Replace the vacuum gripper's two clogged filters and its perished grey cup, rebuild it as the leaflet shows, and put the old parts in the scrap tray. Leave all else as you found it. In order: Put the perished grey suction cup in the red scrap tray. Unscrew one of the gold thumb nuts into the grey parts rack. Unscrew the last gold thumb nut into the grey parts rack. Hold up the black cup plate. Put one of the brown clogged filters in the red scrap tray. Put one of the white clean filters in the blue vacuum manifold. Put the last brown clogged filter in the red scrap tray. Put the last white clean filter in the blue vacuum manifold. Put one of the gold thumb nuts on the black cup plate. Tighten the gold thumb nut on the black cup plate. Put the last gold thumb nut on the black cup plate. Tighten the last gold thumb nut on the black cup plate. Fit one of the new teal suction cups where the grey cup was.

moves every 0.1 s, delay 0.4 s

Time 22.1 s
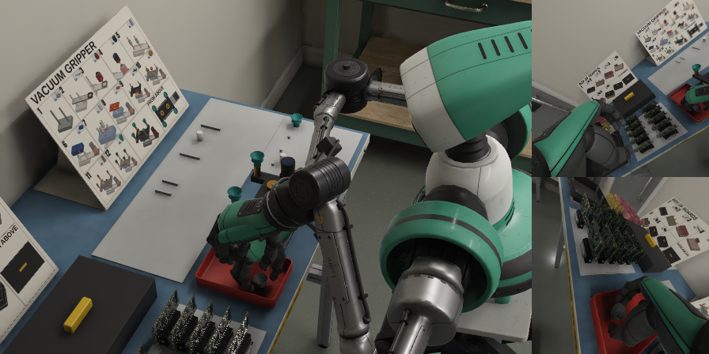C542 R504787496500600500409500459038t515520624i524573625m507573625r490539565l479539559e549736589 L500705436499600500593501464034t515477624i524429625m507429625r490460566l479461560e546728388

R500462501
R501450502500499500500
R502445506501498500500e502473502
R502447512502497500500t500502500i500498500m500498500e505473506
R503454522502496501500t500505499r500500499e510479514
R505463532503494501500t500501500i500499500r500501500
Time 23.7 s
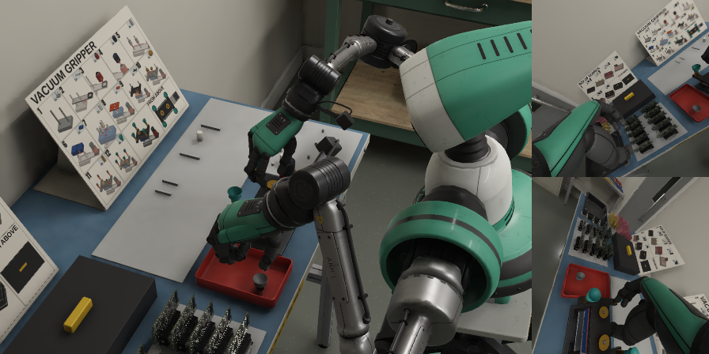C542 R509749533491599510422499437034t515522624i524572625m507571625r490540566l479539559e571724616 L500705436499600500593501464034t515477624i524429625m507429625r490460566l479461560e546728388

hold
hold
R500505499
R501511499
R501518500
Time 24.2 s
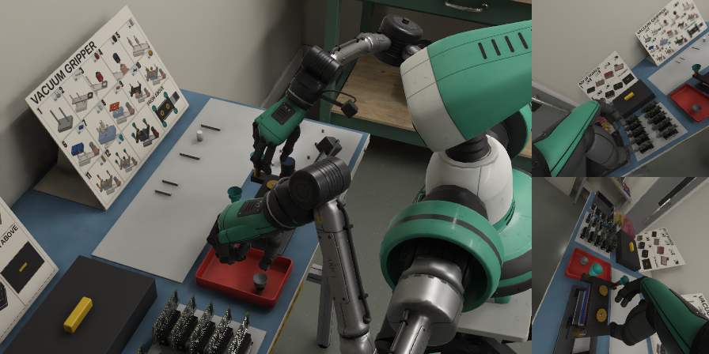C542 R510751544488599512427500432035t515522624i524572625m507571625r490540566l479539559e579728622 L500705436499600500593501464034t515477624i524429625m507429625r490460566l479461560e546728388

R500523500
R500525500
R501523500t500502500i500498500m500499500
R501516500t500505499i499499500
R500509500500499500500t500502500i500499500m500498500
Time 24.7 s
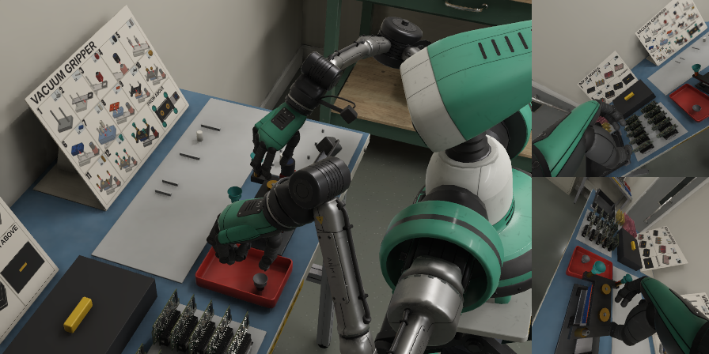C542 R510756544488599513427500432035t515522624i524572625m507571625r490540566l479539559e580730622 L500705436499600500593501464034t515477624i524429625m507429625r490460566l479461560e546728388

R500504500t500504500i500496500m500496500
R500501500500499500500m500496500
R500500500500498500500t500504500i500496500m500495500
R500499500500495500500t500504500i500496500m500496500
R501500501500478500500t500501500i499500500m500499500
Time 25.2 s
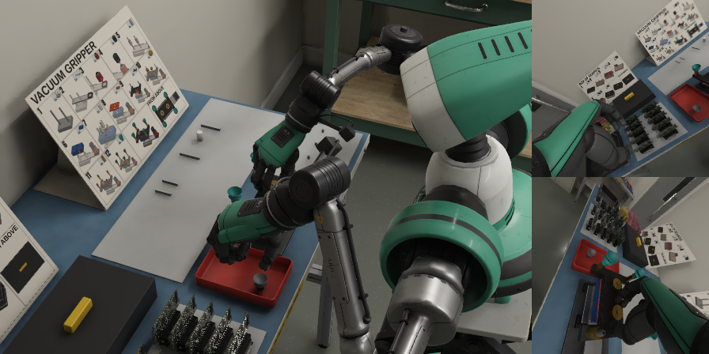C542 R510766544488599513427500432030t515525624i524571625m507570625r490540566l479539559e581734623 L500705436499600500593501464034t515477624i524429625m507429625r490460566l479461560e546728388

R501500502500460500500t500505499i499499500m500498499r500501498l500501499
R500499502500450500500t501509497i499497499m500495498r500500497l500500497e493508496
R499499502499446500500t500510497i500495499r500500497l501500497
R499499502499444500500t499511496i500494498m499493497r500500497l501501497
R499499501499442500500t499512496l501500498
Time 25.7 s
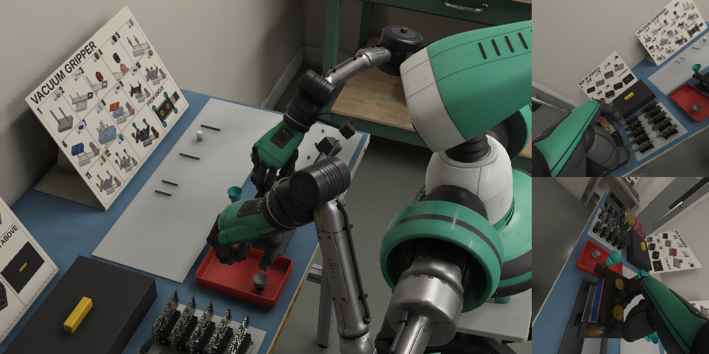C542 R510766544487598511438500421023t515528625i524566625m507566626r490540566l479539559e582735623 L500705436499600500593501464034t515477624i524429625m507429625r490460566l479461560e546728388

R499499500499457500500t499505499i499497500m500497499l500500499e471500479
R499498499500481500500t500499500i500501500m501501500r500500502l500499501
R500499499501511500500t500499500i500502500m501502500r500500502
R501499499501538500500t499499500i500502500m500502500
R502499499501552500500t499498500i500503500m500503500l500500501
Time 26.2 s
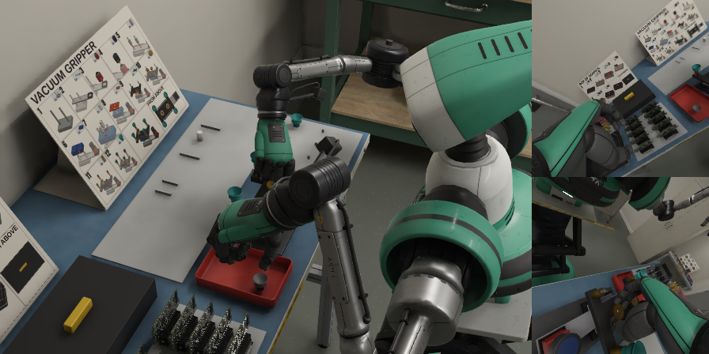C542 R510767544483598494533500406020t517531623i524565625m506565625r491540562l479540555e571741616 L500705436499600500593501464034t515477624i524429625m507429625r490460566l479461560e546728388

R502499498500555500500e530488520
R501500498500555500500
R501500498500553500500t499498500m500501500r500500501l500500501
R500499498500547501500t498502500i500498500m500497500r499500503l500500503
R500499498500528501500t498503500i500496500m500495500e497499498
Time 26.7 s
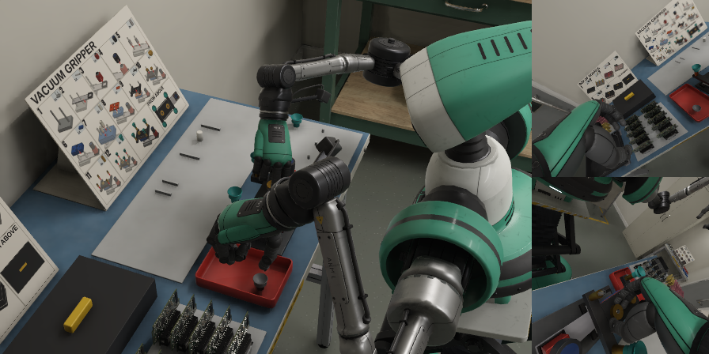C542 R510766544483599500504501400025t517528624i524568625m507568625r491540563l479539556e576739620 L500705436499600500593501464034t515477624i524429625m507429625r490460566l479461560e546728388

hold
R500500500500500500500t500502500i500496500m499500500
R500500501500493500500i500499500m500498499
R501500501500474500500t501509498i499497499m500495498r500500497l500501498
R501500502500456500500t501508498l501500497
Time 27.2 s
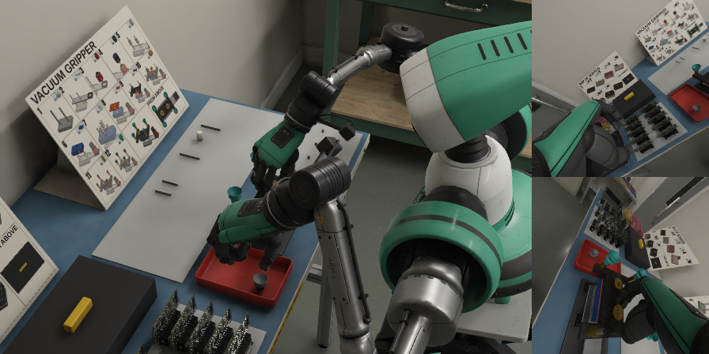C542 R510766544488598513428500430024t515528624i524567625m507567625r490540566l479539559e581734623 L500705436499600500593501464034t515477624i524429625m507429625r490460566l479461560e546728388

R500500503499448500500t501509498i499496499r500500497l501501497
R499500502499445500500t500510497i500495499m500493498r500500497l501501497
R499499502500443501500t500512496i499494498r500500497
R499499501500444501500t499510497e465503476
R499499500499462500500t500504499i499498499m500497499r500500501
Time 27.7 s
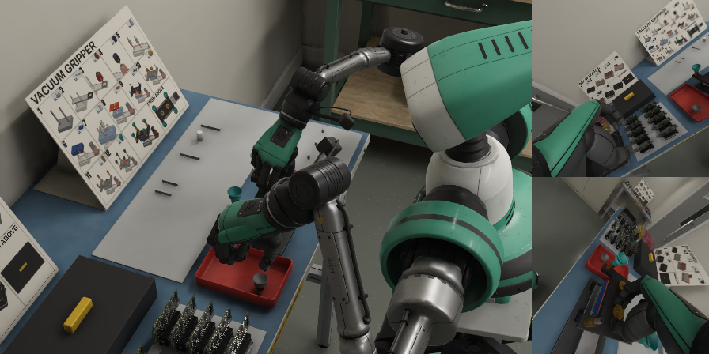C542 R510766544485599508456501410021t516530624i523566625m506566625r490540564l479539558e582737623 L500705436499600500593501464034t515477624i524429625m507429625r490460566l479461560e546728388

R499499500500487500500t500499500i500501500m500501500l500500501
R501499500501517500500i500502500m500502500
R502500499502542500500t499499500i500502500m500503500
R502500499501554500500t500498500i500502500m500503500e533491523
R501500498500556500500m500502500
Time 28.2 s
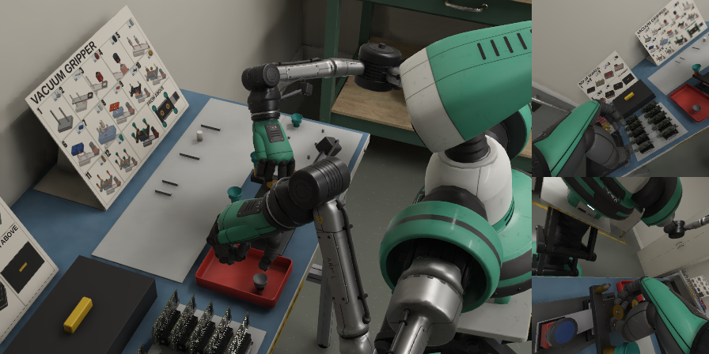C542 R510766544485598491546499411021t517530624i523566625m506565625r490540561l479540555e568741614 L499706436499600500593501464034t515477624i524429625m507429625r490460566l479461560e546728388

R501499498500554500500t500498500
R501500497500552500500t499498500r500500502l500500502
R500499498500544501500t499503501i500497501m500495500r500500504l500499504
R499499499500524502500r500500503
R500499499500506501500i500496500m500495500
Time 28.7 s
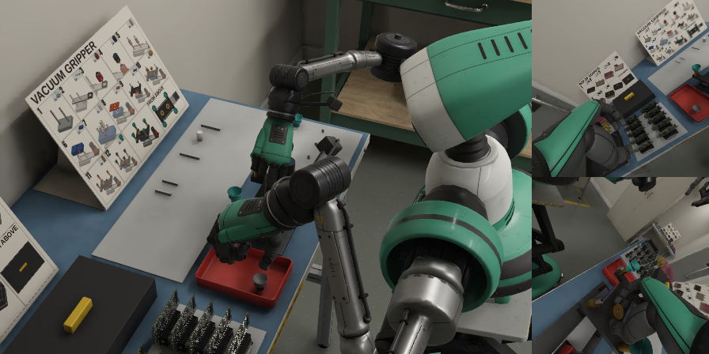C542 R510766544484599505479501402027t516527624i523569625m506569625r490540562l479540556e580738622 L500705437499600500593501464034t515477624i524429625m507429625r490460566l479461560e546728388

Rt500502499i500499499m500499499
R500499501500490500500t501509497i500496499m500496498r500500498l501500498
R500500501500470500500t501515495i499494498m500493497r500500497
R500499502500454501500t501516495i499493498m499492497r500500497l501500497
R500499502499447501500i499492498m499492497r500500497
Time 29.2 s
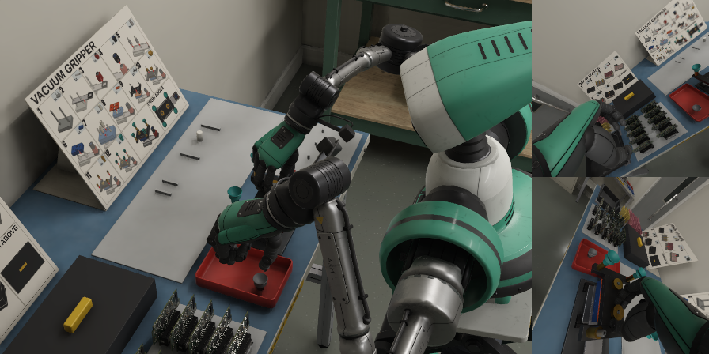C542 R510766543489599512428500431023t515528625i523566626m506566626r490540566l478539560e581734623 L500705436499600500593501464034t515477624i524429625m507429625r490460566l479461560e546728388

R499499502499445500500t500515496r500500497l501501498
R498499501499443500500t499515496r500500497l501501498
R498499501499446500500t499511497i499494499m500494498
R499499500500466500500t500504499i500498500m500498500r500500501l500499500
Rt500499500i500501500m500501500l500499501
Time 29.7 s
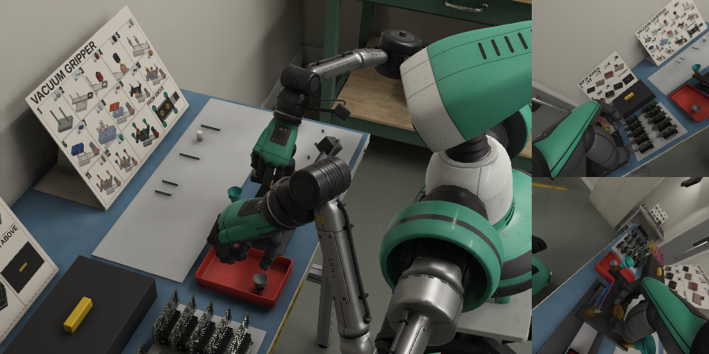C542 R510766544483598504479501402020t517531624i523565625m506565625r490540563l479539557e580738622 L500705437499600500593501464034t515477624i524429625m507429625r490460566l479461560e546728388

Rm500502500
Rt499499499i500502499m500502499l500500501
Rt499498500i500502500m500503500
Rt499498500i500503500
R500499500500504500500i500501500
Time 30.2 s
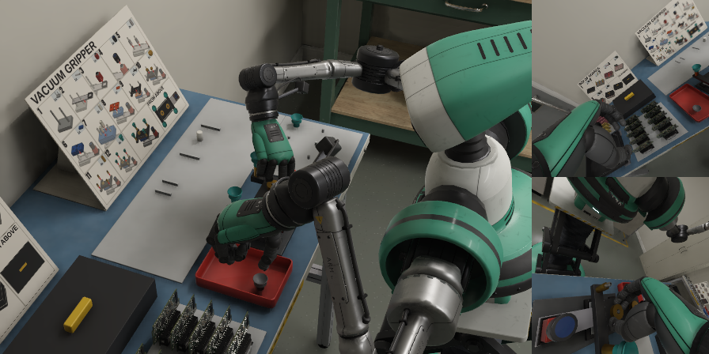C542 R510766544484598491548500412022t518529624i524566626m506566625r490540561l479539555e568741613 L499705436499600500593501464034t515477624i524429625m507429625r490460566l479461560e546728388

R501499499500524500500t499499500r500500501l500500501e517497514
R502500499500545500500t499498500r500500502l500500502
R503500499500554500500i500501500r500500502
R502500499500555500500r500500502l500500502
R501499498500554500500t499499500r500500502
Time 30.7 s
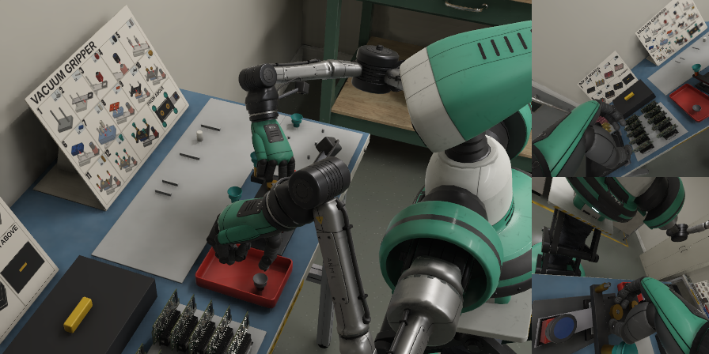C542 R510766544484598492546500411028t517526624i524569625m506569625r490540562l479539556e568741613 L499706436499600500593501464034t515477624i524429625m507429625r490460566l479461560e546728388

R500499497500552500500
R499499498499540501500t499504500i500496500m501495500l501500501
R500499499
Rt500504500i500496500m500495500
R500500500501499500500t501500500i500501500m500499499
